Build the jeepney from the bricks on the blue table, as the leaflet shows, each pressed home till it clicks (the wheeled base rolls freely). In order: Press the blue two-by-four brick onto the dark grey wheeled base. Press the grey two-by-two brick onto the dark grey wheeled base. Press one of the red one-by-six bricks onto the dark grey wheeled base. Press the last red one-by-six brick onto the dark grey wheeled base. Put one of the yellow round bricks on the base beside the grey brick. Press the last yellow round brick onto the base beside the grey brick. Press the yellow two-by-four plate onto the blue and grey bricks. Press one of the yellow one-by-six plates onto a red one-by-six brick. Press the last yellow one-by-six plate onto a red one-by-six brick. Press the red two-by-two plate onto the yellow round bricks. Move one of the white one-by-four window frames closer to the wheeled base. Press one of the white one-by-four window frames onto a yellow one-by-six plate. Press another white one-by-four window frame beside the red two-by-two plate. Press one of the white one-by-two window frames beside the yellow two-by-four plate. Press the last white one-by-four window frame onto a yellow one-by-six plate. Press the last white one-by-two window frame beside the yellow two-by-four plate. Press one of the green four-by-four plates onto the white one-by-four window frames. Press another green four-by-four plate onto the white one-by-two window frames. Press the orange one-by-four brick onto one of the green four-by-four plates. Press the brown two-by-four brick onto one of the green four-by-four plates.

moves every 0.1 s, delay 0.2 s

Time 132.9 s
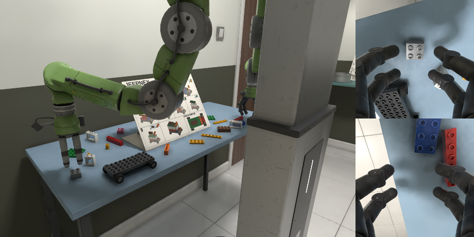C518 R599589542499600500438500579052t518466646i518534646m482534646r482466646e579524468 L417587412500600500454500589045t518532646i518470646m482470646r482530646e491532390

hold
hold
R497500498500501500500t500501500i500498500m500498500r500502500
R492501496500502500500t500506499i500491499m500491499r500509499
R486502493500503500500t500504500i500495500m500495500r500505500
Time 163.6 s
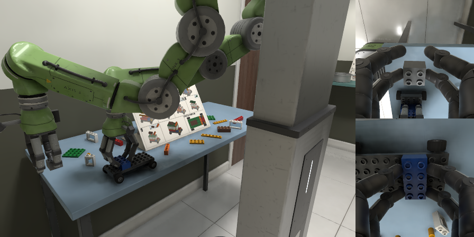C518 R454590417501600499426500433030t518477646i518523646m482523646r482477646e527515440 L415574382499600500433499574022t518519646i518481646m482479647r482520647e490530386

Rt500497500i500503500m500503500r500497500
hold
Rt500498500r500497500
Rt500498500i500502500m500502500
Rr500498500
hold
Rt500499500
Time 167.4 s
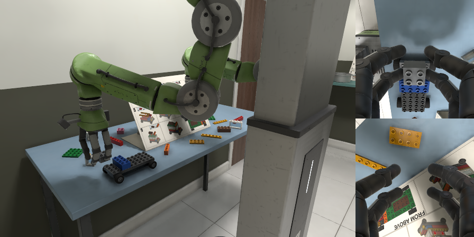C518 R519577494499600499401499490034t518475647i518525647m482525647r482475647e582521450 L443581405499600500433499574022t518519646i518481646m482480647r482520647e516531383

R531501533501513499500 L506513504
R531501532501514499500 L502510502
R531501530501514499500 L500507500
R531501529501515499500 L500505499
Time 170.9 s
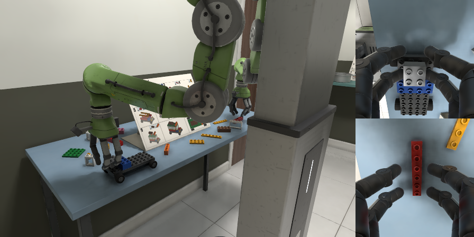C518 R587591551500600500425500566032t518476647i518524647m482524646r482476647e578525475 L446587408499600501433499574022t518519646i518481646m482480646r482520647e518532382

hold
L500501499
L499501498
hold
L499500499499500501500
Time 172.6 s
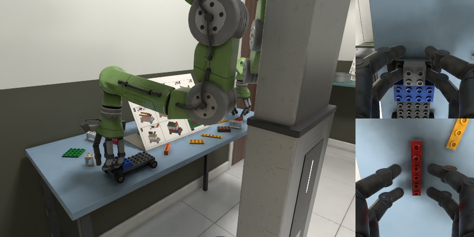C518 R587591551500600500425500566032t518476647i518524647m482524646r482476647e578525475 L446589408486598488433500574022t518519646i518481646m482480646r482521647e520531377

L500500499501500499500
L500501499502501497500
L499501499503501497500
L499501499503500497500
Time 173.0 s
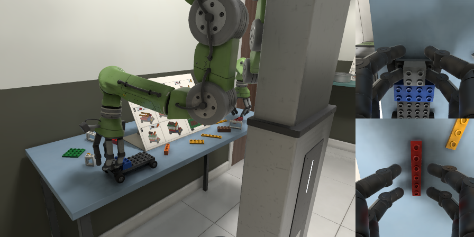C518 R587591551500600500425500566032t518476647i518524647m482524646r482476647e578525475 L446589408488599490433500574022t518519646i518481646m482480647r482521647e520531378

L500500499503500497500
L500500499502500497500
L500500499501500498500
hold
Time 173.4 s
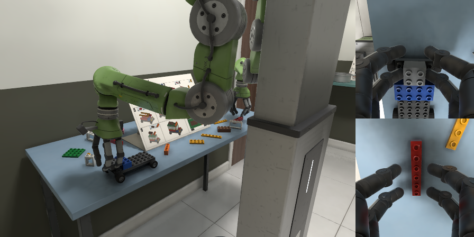C518 R587591551500600500425500566032t518476647i518524647m482524646r482476647e578525475 L446589408493600494433500574022t518519646i518481646m482480647r482521647e519532379

hold
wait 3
L500499499501500500500
L500499499502500498500
L500500499503500497500
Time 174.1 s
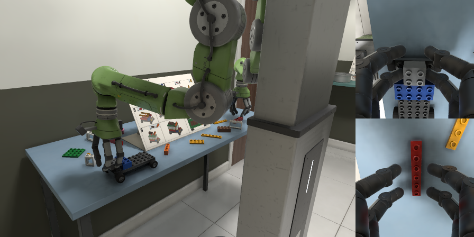C518 R587591551500600500425500566032t518476647i518524647m482524646r482476647e578525475 L446589408493600494433500574022t518519646i518481646m482480647r482521647e519532380

L500500499504500497500
L500500499504500497500
L500500499503500497500
hold
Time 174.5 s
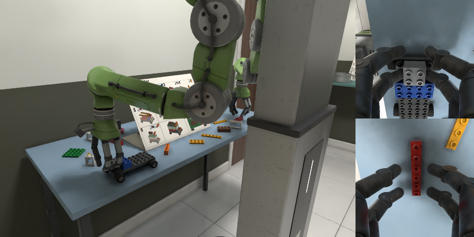C518 R587591551500600500425500566032t518476647i518524647m482524646r482476647e578525475 L446589408498600499433499574022t518519646i518481646m482480647r482521647e518532381

hold
L500500499
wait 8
L500500500
L500501500
L501501500499500501500
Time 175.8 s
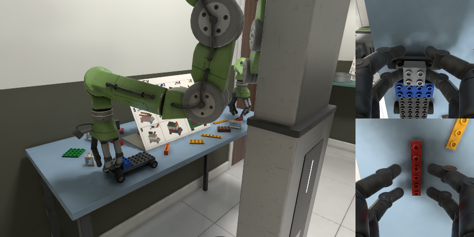C518 R587591551500600500425500566032t518476647i518524647m482524646r482476647e578525475 L446590409499600500433500574022t518519646i518481646m482480647r482521647e518532381

L501502500
L501502499
L500502499
L500502499
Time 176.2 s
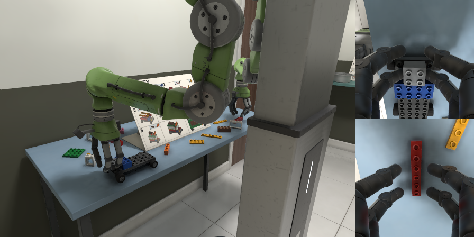C518 R587591551500600500425500566032t518476647i518524647m482524646r482476647e578525475 L446590409499600499433500574022t518519646i518481646m482480646r482521647e518532381

L501503499
hold
L501503498
hold
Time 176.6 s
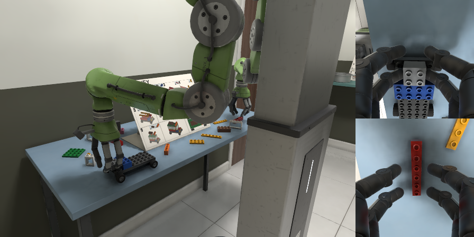C518 R587591551500600500425500566032t518476647i518524647m482524646r482476647e578525475 L446590409498600499433499574022t518519646i518481646m482480646r482520646e518532381

hold
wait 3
L500502499
L500501499m500536482
L500500499m500536482
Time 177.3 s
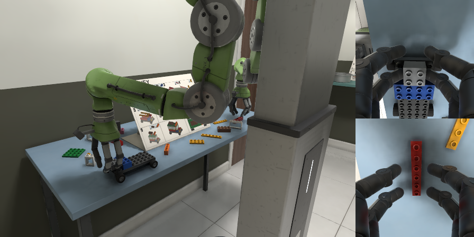C518 R587591551500600500425500566032t518476647i518524647m482524646r482476647e578525475 L446590409499600500433499574022t518519646i518481646m482480646r482520646e518532381

Lt500504500i500496500m500532484r500467482
Lt500508500i500492500m500528486r500472484
L500500499m500526486r500473485
Lm500525487r500474486
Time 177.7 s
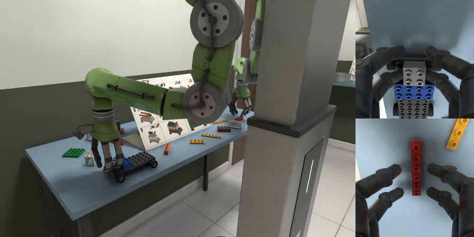C518 R587591551500600500425500566032t518476647i518524647m482524646r482476647e578525475 L446590409499600499433500574029t518523646i518478646m482479646r482521646e518532381

Lm500524487r500475487
Lm500524489r500477489
Lm500523490r500478490
Lm500522491r500479491
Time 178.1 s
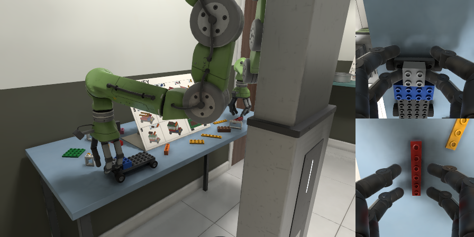C518 R587591551500600500425500566032t518476647i518524647m482524646r482476647e578525475 L446591409499600499433500574038t518527646i518473646m482479645r482520644e518532381

Lm500521491r500480491
Lm500520492r500481492
L500498500m500519492r500482493
L500497500m500518493r500483494
L501497500m500517494r500484495
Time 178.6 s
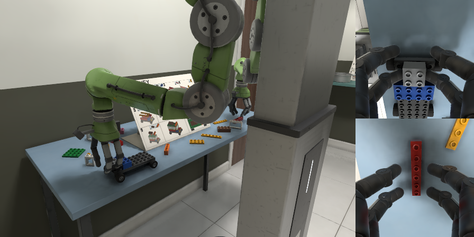C518 R587591551500600500425500566032t518476647i518524647m482524646r482476647e578525475 L446590409499600499433500574038t518527646i518473646m482479645r482521644e518532381

L501497499m500516494r500485495
L501496499m500515495r500486496
Lm500514495r500487496
L500498500m500513496r500488497
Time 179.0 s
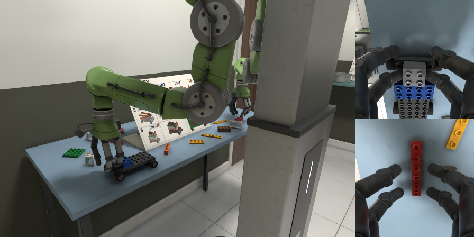C518 R587591551500600500425500566032t518476647i518524647m482524646r482476647e578525475 L446589409499600499433500574038t518527646i518473646m482479645r482521645e518532381

Lm500512496r500489497
Lt500495500i500505500m500502500r500498500
Lt500490500i500511500m500498501r500502501
Lt500489500i500511500m500497501r500502501
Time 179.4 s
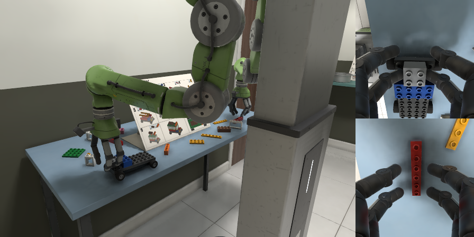C518 R587591551500600500425500566032t518476647i518524647m482524646r482476647e578525475 L446589409499600499433500574037t518526646i518474646m482479645r482522645e518532381

Lt500498499i500505498m500506499r500493499
Lt500494496i500512494m500519494r500481494
Lt500482491i500527486m500535485r500465485
Lt500479491i500528486m500537483r500463483
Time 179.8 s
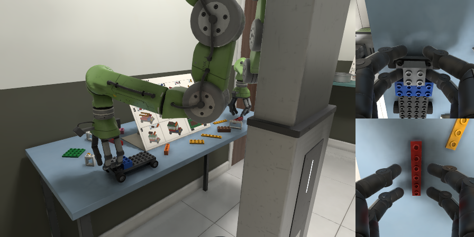C518 R587591551500600500425500566032t518476647i518524647m482524646r482476647e578525475 L446589409499600499433500574017t518518645i518484644m482478646r482521646e518532381

Lt500486494i500519491
Li500513494
Lt500491496i500512495m500534484r500465483
Lt500492496i500510495m500533485r500466484
Lt500493497i500509495m500532486r500467485
Lt500493497i500508496m500531487r500468486
Lt500494497m500530487r500469486
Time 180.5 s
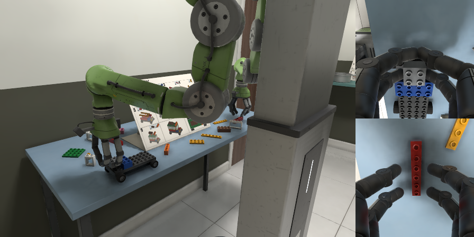C518 R587591551500600500425500566032t518476647i518524647m482524646r482476647e578525475 L446589409499600499433500574000t518508642i518497640m482479646r482521646e518532381

Lt500494497i500507496m500530487r500470487
Li500506497m500529488r500471488
Lt500495498m500528488r500472488
Li500505497
Lm500528489
Lt500496498i500505498m500527489r500473489
Li500505498
Li500504498
Lm500526489r500474489
Li500504498
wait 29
L501500499
L501501499
L500502499
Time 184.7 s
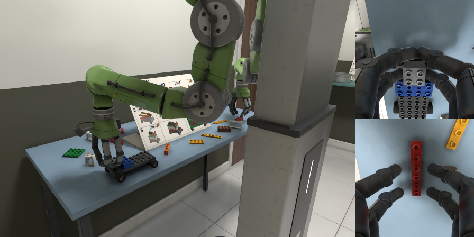C518 R587591551500600500425500566032t518476647i518524647m482524646r482476647e578525475 L446589409499600499433500574000t518509642i518497640m482479647r482521647e518532381

L500503499
L500503499
L501503499
L501502498
